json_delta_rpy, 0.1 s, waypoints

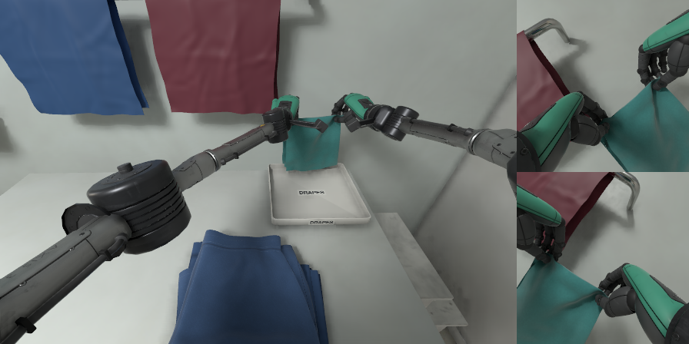R 832 -172 232, 63 27 -73, 69 25 68, 0, tips 17 43 123, 22 59 125, 4 58 125, -12 51 120, -28 54 109. L 815 -32 229, 66 -14 -74, -73 9 -67, 0, tips 16 -44 122, 20 -58 126, 4 -53 125, -12 -49 121, -27 -51 109. Base. Head 6 31. Camera 135 9 533, 79 8 -61, 10 -100 -1

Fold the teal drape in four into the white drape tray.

{"right": {"position": {"x": 0.0, "y": 0.8, "z": -0.2}, "rotation": {"roll": -0.2, "pitch": 0.6, "yaw": 0.2}, "thumb": {"thumb_x": 0.8, "thumb_y": 22.2, "thumb_z": -10.9}, "index": {"index_x": -1.1, "index_y": -15.3, "index_z": -6.6}, "middle": {"middle_x": 0.4, "middle_y": -8.4, "middle_z": -3.9}, "ring": {"ring_x": 0.0, "ring_y": -0.2, "ring_z": -0.1}}, "left": {"position": {"x": -0.2, "y": 0.1, "z": -0.5}, "rotation": {"roll": 0.0, "pitch": 0.7, "yaw": 0.0}, "thumb": {"thumb_x": 2.1, "thumb_y": -21.1, "thumb_z": -10.5}, "index": {"index_x": -0.5, "index_y": 18.5, "index_z": -7.5}, "middle": {"middle_x": 0.6, "middle_y": 6.4, "middle_z": -3.2}, "ring": {"ring_x": 0.0, "ring_y": 0.1, "ring_z": 0.0}, "little": {"little_x": 0.1, "little_y": 0.0, "little_z": 0.0}}, "base": {"forward": 0.4, "left": 0.1, "turn_left": 0.0}, "head": {"pan": -0.3, "tilt": 0.2}}
